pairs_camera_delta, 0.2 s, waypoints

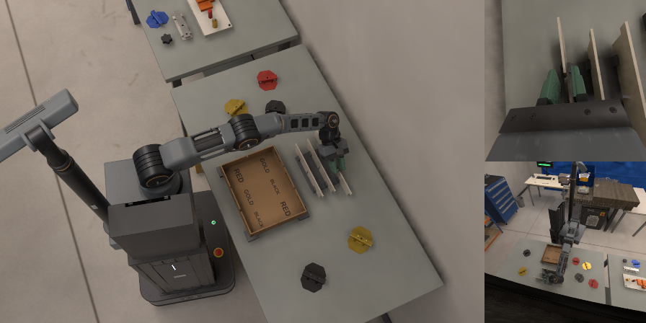R 357 23 1692, 29 90 31, -92 35 -17, 22. Base. Camera 1613, 2 -39 -92

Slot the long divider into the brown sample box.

position x=+0 y=+1 z=+1 rotation rx=+0.1 ry=+0.0 rz=+0.0 grip=-8 | base forward=+0 left=+0 turn_left=+0.0
